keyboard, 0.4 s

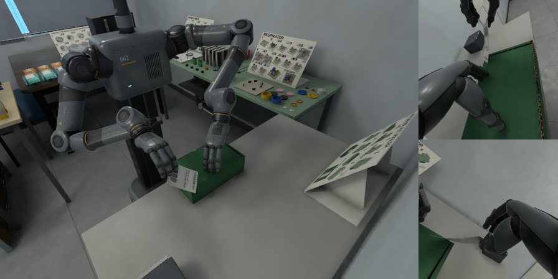R -140 483 467, 37 81 -46, 50 -59 -63, 25, tips 17 25 124, 25 66 125, 6 66 124, -14 66 121. L -7 562 601, 0 100 -2, 28 2 96, 96, tips 17 13 122, 29 -106 123, 6 -106 125, -18 -107 121. Base. Camera 1458, -2 62 78, 100 4 0

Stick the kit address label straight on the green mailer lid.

R> x1 thumb -1 0 0 L> d11 r20 w7 e2 middle 0 -3 0
